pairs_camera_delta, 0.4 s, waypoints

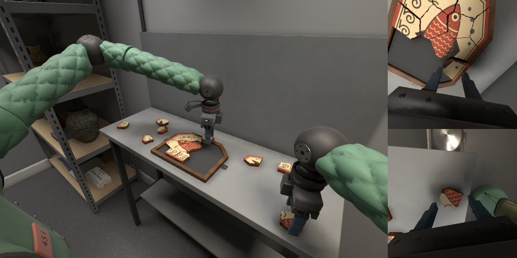R 247 217 461, 2 86 51, -36 49 -80, 73. L 64 35 753, 2 86 51, 29 -49 82, 47. Base. Camera 1286, -2 -86 -51

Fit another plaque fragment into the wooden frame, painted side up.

R: position x=+0 y=+0 z=+0 rotation rx=-0.1 ry=-0.2 rz=-0.2 | L: position x=+1 y=+1 z=-1 rotation rx=-0.1 ry=+0.0 rz=-0.2 grip=-10 | base forward=+0 left=+0 turn_left=+0.0
